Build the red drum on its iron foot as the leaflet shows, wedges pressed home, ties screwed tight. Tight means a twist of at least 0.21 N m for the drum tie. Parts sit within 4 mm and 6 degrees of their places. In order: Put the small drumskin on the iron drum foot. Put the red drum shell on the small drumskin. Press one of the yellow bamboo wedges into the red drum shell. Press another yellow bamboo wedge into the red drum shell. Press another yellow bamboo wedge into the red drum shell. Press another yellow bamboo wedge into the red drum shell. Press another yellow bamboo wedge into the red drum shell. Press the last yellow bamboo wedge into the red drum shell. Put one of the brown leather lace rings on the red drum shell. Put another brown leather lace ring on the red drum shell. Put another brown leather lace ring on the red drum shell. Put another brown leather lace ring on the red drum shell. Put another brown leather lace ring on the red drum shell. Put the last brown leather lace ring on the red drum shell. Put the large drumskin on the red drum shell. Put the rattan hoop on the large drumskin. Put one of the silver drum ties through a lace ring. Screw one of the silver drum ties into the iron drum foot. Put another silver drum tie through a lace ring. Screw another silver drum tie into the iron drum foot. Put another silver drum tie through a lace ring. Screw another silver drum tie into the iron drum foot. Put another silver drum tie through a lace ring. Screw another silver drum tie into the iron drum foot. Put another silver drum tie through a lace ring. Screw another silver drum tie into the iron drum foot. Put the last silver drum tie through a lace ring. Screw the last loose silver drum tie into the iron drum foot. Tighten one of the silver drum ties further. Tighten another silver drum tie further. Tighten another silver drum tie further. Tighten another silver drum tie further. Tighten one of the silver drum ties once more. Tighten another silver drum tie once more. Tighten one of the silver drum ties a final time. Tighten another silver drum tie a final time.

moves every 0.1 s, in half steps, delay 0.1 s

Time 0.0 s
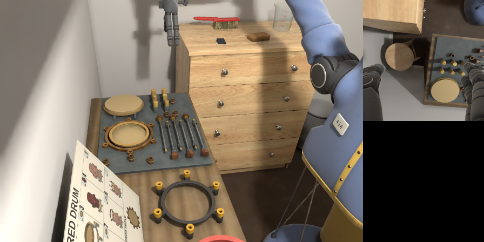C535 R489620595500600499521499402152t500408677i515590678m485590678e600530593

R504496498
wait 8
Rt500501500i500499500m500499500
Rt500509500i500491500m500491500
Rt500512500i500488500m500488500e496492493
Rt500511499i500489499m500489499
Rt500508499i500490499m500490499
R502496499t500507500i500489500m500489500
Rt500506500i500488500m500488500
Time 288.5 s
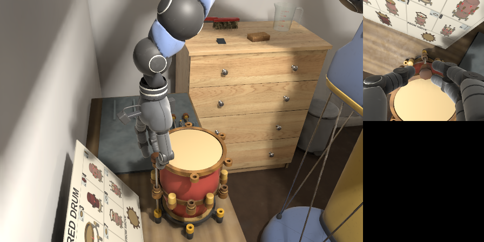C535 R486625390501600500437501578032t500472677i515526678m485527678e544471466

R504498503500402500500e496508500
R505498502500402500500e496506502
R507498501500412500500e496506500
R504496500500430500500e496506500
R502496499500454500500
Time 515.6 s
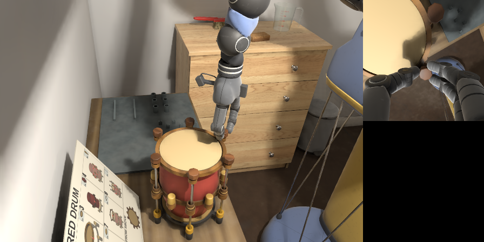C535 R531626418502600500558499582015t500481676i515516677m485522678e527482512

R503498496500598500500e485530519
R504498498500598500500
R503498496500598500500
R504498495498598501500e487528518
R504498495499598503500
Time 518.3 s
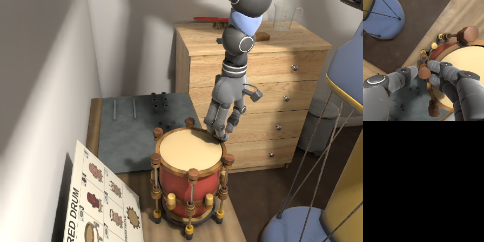C535 R533626419500600499428500431022t500477677i515518677m485523678e518505520

Rt500495500i500508501m500503500
Ri500507501
Rt500498500
hold
R502498499500494500500
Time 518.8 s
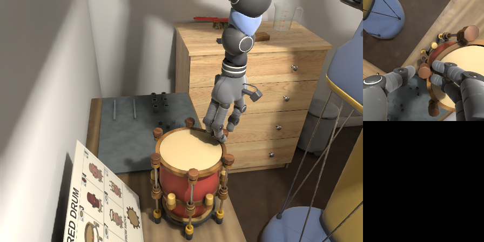C535 R533626419500600499428500430032t500472677i515526678m485526678e518504520

R502498499500474500500
R502498499500450500500
R502498499500424500500e505486502
R502498499501408502500
R502498499501404502500e506480499
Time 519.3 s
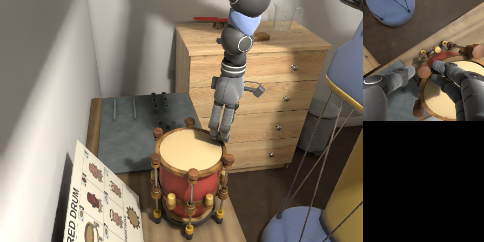C535 R533626419500600499474499403032t500472677i515526678m485526678e519501520

R500498500500406500500
R498498501500406500500e507480501
R499498498500404500500
R500496496500402500500e508480494
R498498496500402500500
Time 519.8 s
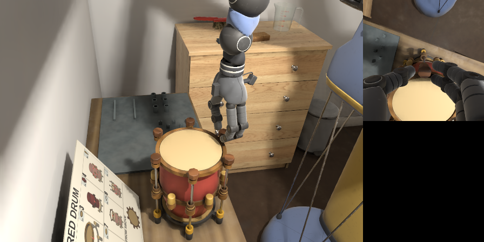C535 R532626419501600498559498419032t500472677i515526678m485526678e521495519

R501498497500402500500e509478491
R501498497501402502500
R500496496501402502500
R502498495500402500500e510480488
R503498496500402500500
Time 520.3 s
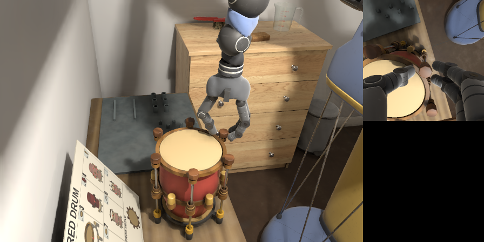C535 R531626418502600499600498498032t500472677i515526678m485526678e524489515

R503496496500402500500e512474487
R503498496500402500500
R504496494500402500500e511476483
R504498494500402500500
R504496495498412501500e512478485
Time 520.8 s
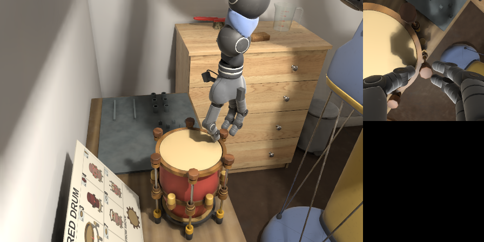C535 R531626417502600500562499578032t500472677i515526678m485526678e527482511

R504498498498430501500
R504496498500454500500
R504498498500480500500
hold
hold
